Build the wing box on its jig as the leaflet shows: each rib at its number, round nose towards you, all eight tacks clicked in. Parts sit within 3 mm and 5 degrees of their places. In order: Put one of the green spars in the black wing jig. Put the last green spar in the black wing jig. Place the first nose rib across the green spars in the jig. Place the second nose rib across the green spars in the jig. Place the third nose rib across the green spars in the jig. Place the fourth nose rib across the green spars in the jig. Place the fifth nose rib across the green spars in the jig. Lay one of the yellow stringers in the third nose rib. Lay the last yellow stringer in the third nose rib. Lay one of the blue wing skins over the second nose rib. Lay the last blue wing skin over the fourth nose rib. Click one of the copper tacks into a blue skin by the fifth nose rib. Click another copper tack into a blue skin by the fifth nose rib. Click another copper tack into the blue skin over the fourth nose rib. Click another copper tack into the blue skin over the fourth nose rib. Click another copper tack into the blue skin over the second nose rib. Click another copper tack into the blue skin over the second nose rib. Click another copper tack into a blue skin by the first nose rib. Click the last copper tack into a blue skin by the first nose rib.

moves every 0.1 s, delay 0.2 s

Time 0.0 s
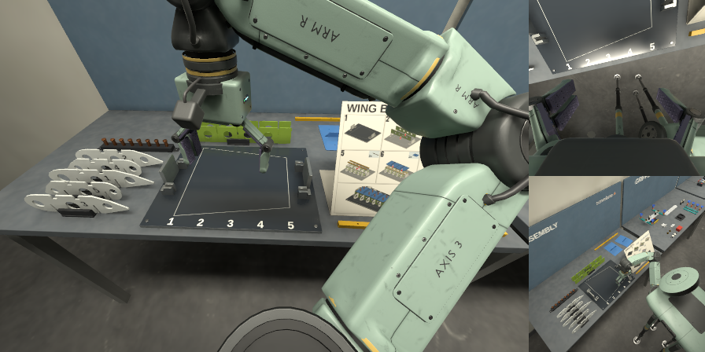C543 R484558321500600500597500474120e564533299 E515543

hold
R499499500
R494494498499500502500
R486485494499499506500e494501508
R478475488497499510500e490503514
R471465482495498513500e485504518
R468454475493497516500e480504522
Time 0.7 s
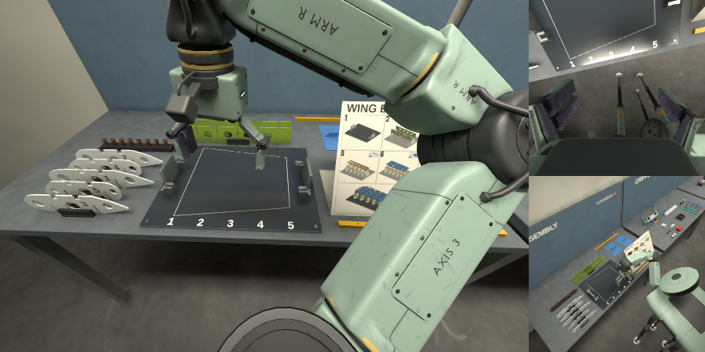C543 R482555320496600499597503474120e563533300 E515543

R468444467490495519500e475505525
R472436460485493521500e471505527
R480430454481491521500e466506528
R493425451478488520500e462507528
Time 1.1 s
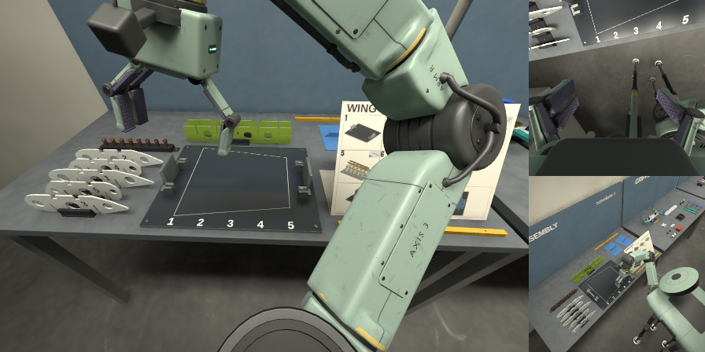C543 R469536310474596489595522477120e554534309 E515543

R508423452475484519500e459508527
R523426458472481516500e457509525
R536429467471478513500e454509523
R546437480472476510500e454509519
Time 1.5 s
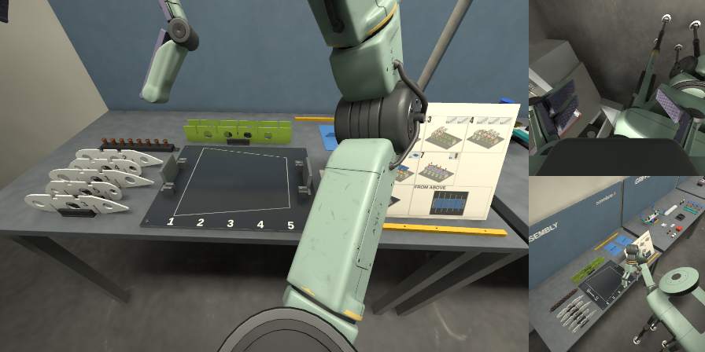C543 R465506290454578457589543482120e539536320 E515543

R552445493473474507500e454509516
R552455505476474504500e458509512
R548466515480475502500e462507509
R542475520483477501500e466507507
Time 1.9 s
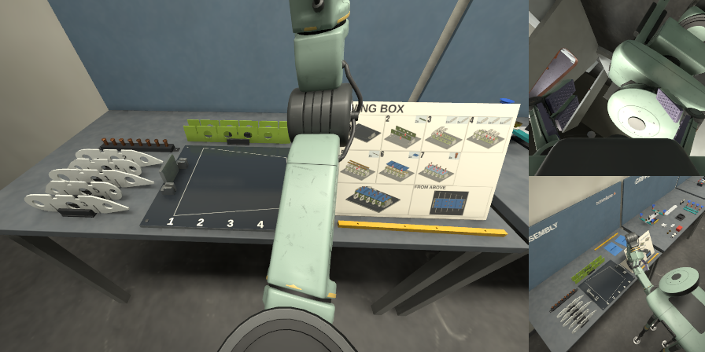C543 R483478281465546419585552492120e521539328 E515543

R533483522487481500500e472507504
R524489520490485500500e479505503
R514495513494490500500e487504502
R507498506e493503501
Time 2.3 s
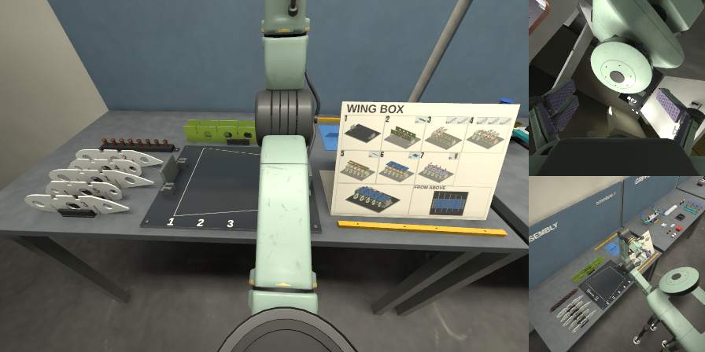C543 R501467288492524403584553506120e508541330 E515543

R502499501499498500500e497501500
hold
hold
hold
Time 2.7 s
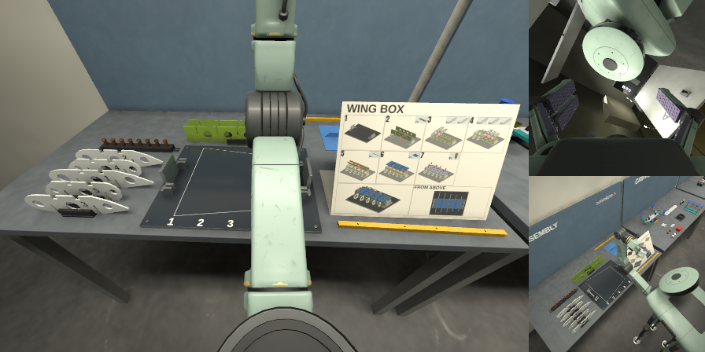C543 R505466292501519402584554511120e504542331 E515543

R502501499501499500500
R509502496501496501500
R520504492503491502500e490499499
R534507490505485503500e483498498
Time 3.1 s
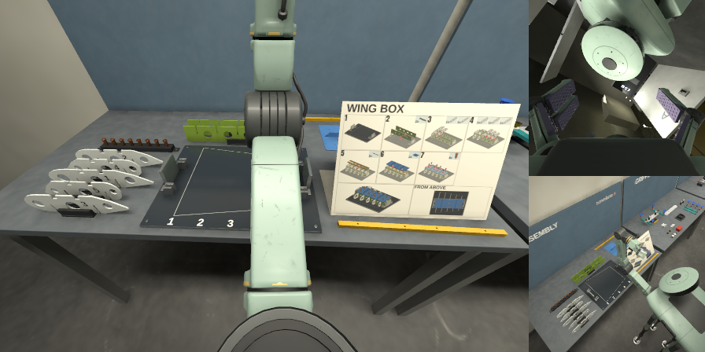C543 R505466292502519402583554512120e504542331 E515543

R547513491508479504500e476497497
R558522497510474505500e472498497
R567534508513470507500e466499495
R570547522516468509500e461499492
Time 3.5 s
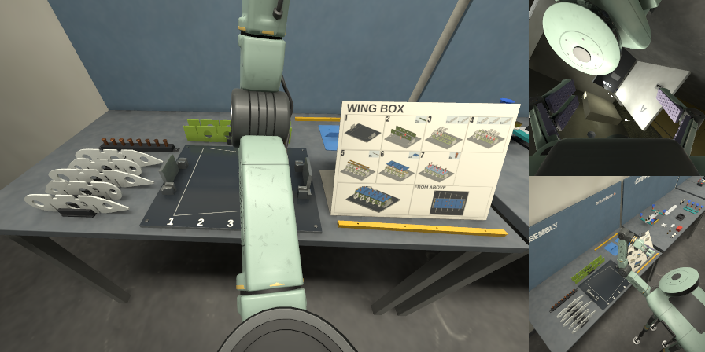C543 R521470288523528407575556536120e498541330 E515543

R564560539519467511500e458498489
R555575556522467514500e455498486
R538585571523469517500e454499483
R516594580524472521500e454498480
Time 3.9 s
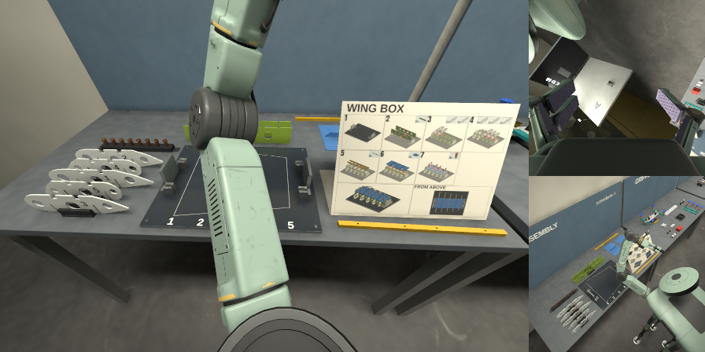C543 R549491299554553434542550575120e483541327 E515543

R493600584523475524500e454499477
R470598579520480525500e457499474
R452594571517484526500e460500473
R439587559514488526500e464499473
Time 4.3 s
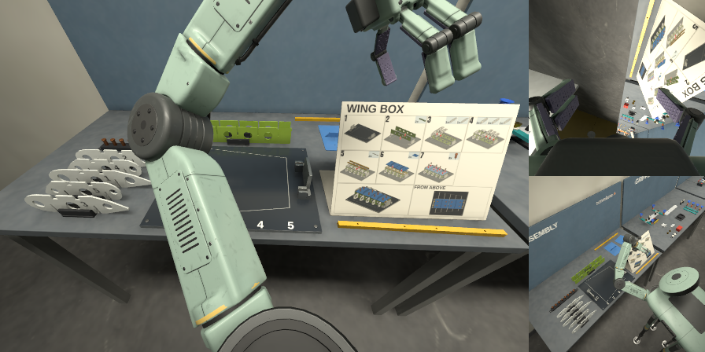C543 R553530331549584476498529596120e465541320 E515543

R432578546510491525500e468499473
R433566532507494522500e473499475
R441553521504496519500e479500479
R451541513502498515500e485499484
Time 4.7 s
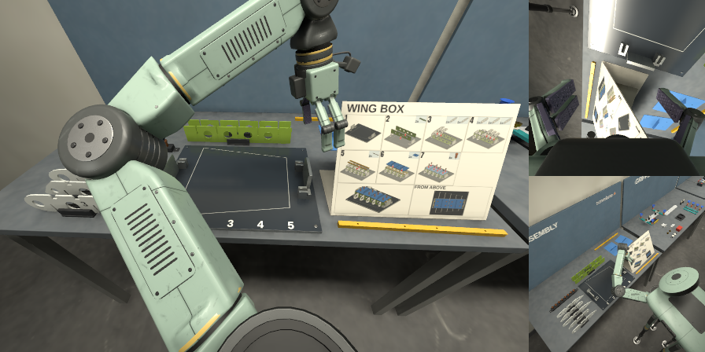C543 R528565353520598497477508597120e450542309 E515543

R465528507501499511500e490499488
R482513503
R493504500
R498501500500499501500
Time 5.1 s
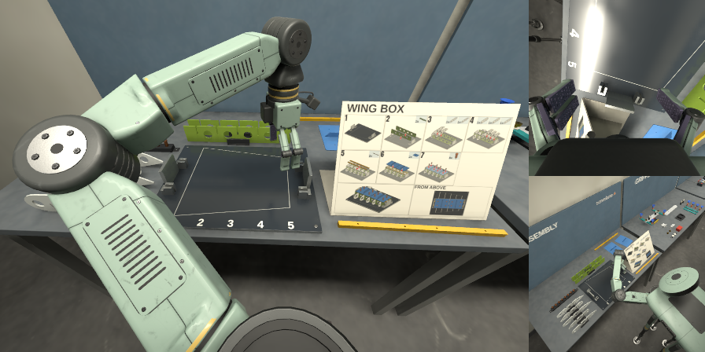C543 R510580358501600500473501596120e443542302 E515543

R500500500
hold
hold
hold
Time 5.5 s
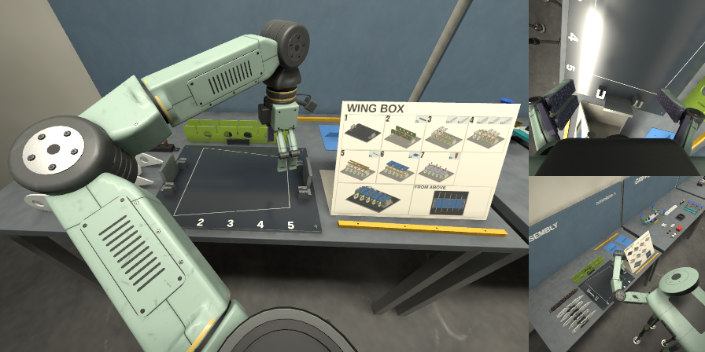C543 R509581358500600500473500596120e443542302 E515543

B503501505
B511502517
B520504533
B529506548
B536509559
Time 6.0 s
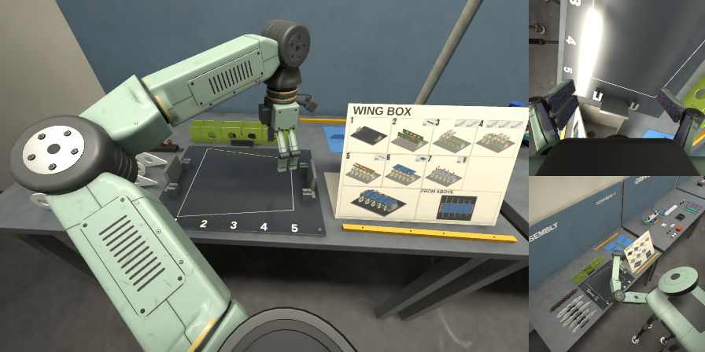C543 R510580358500600500473500596120e444542302 E515543

B541510567
B543511572
B542510571
B539510564
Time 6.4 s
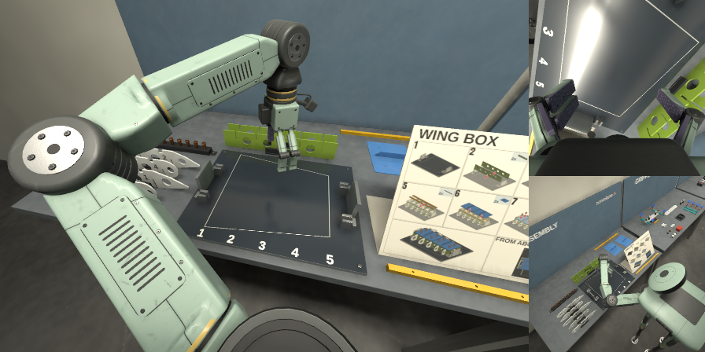C543 R510580358500600500473500596120e445542301 E515543

B533508555
B526506543
B517504529
B508502513
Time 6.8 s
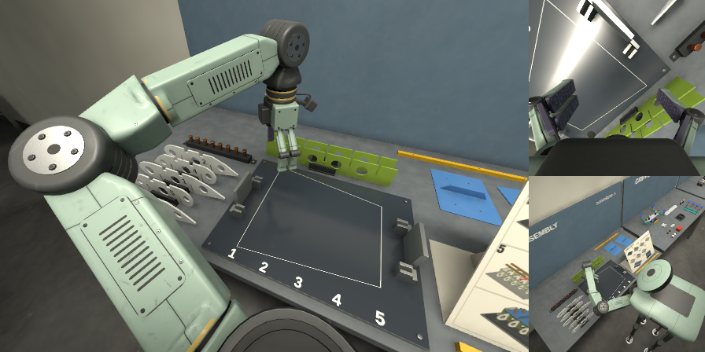C543 R510581358500600500473500596120e444542301 E515543

hold
hold
hold
hold
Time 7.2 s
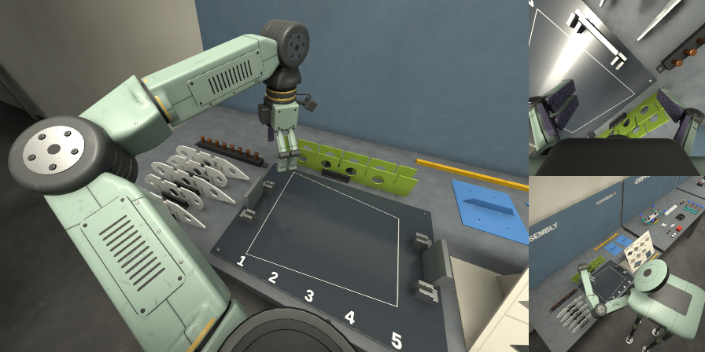C543 R510580358500600500473500596120e443542302 E515543

hold
hold
R508501503500503500460
R517503506500507500460
R529505510500512500460
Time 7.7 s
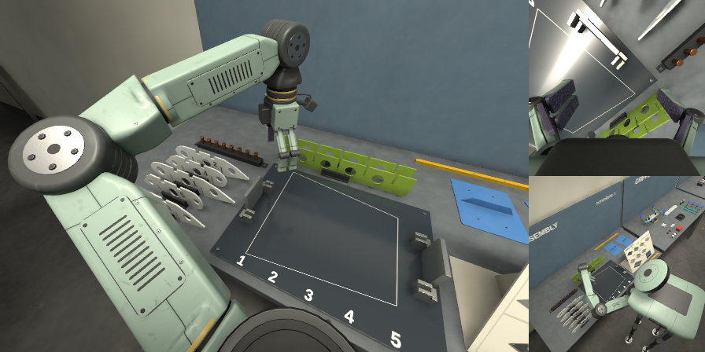C543 R510580358500600500473500596120e443542302 E515543

R538505513500516500460
R545506515500519500460
R547507515500520500460
R548507516501520500460
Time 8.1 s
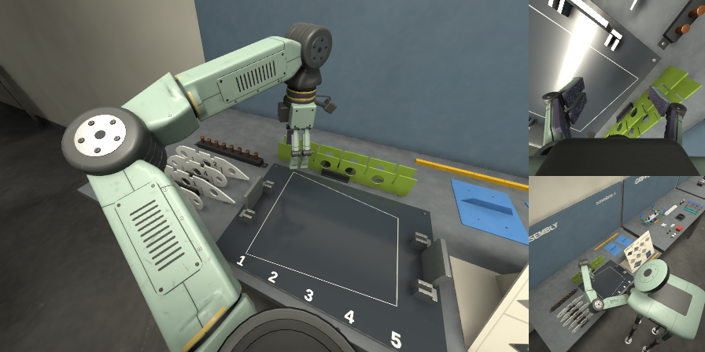C543 R523582363500600499491501600094e450543310 E515543

R547506516501520499460
R546506515501520499460
R545507515501519499464
R540507513501516500500
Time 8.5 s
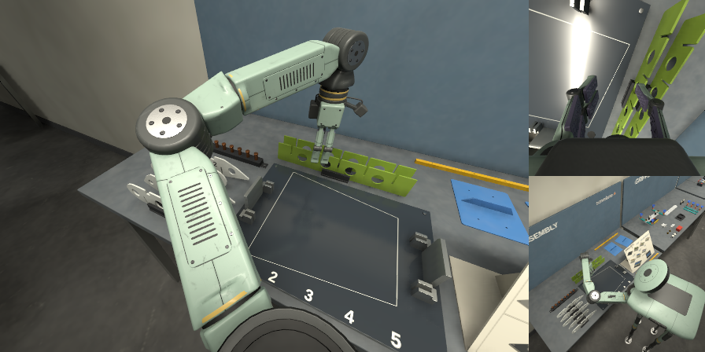C543 R542585369500600499521501598058e466545322 E515543

R532508511501514500500
R522509508501510499500
R512509505500505499500
R505505502
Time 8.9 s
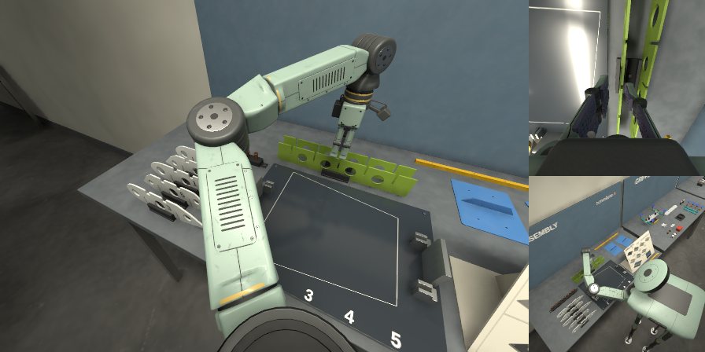C543 R558588374499600500542500591026e481548330 E515543

hold
R500500500501500500500
hold
R500501500
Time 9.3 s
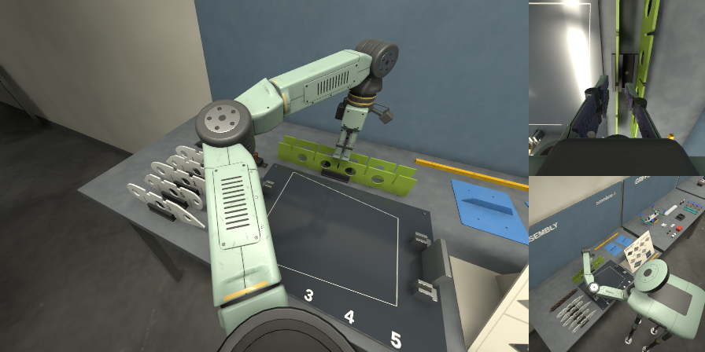C543 R560590375500600500545500590026e484549331 E515543

R500507500
R500515500
R499522500
R499524500
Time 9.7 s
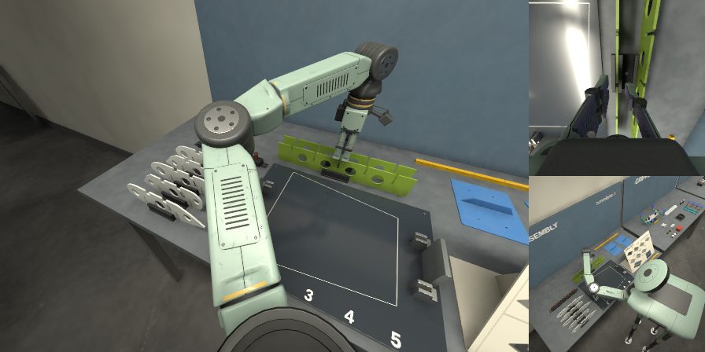C543 R560592375500600500545500589026e484550331 E515543

R500521500
R501515500500501500500
R500507500
hold
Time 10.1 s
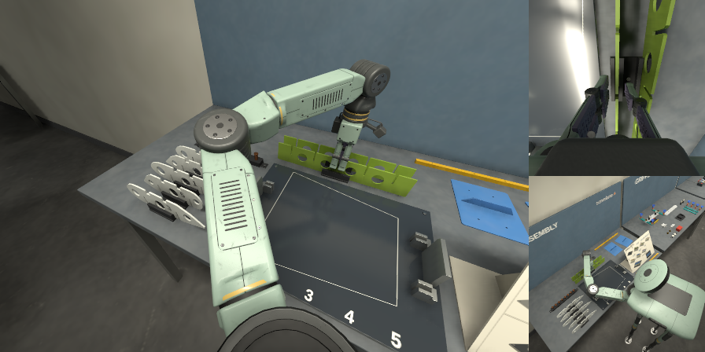C543 R560601375500600500545500589026e482554332 E515543

R500500500
R500500500500500500474
hold
hold
hold
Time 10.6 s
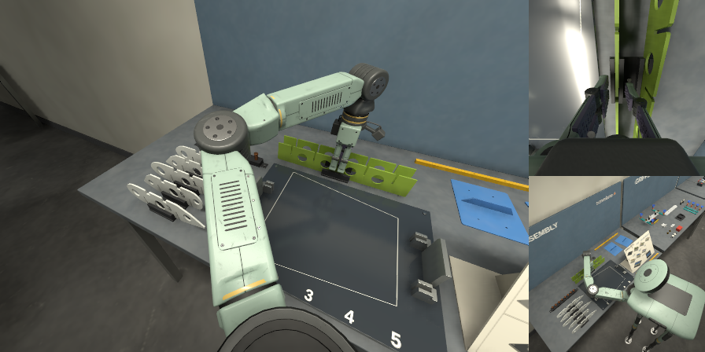C543 R560602375500600500545500589026e482555332 E515543

hold
hold
hold
hold
